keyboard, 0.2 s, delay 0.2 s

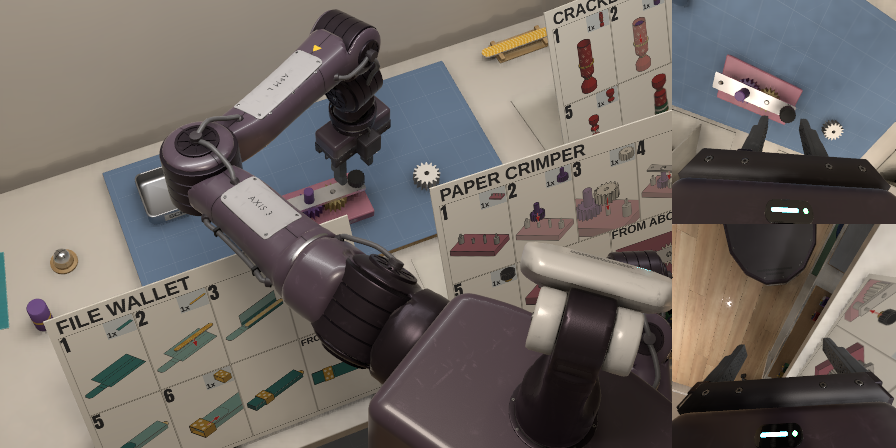R 342 1432 665, 0 100 0, -79 0 61, 110. L -3 1432 980, 0 100 0, 74 0 67, 44. Base. Camera 2345, -2 85 52, 100 2 0

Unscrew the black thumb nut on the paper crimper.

L> d3 f10 w3 x4
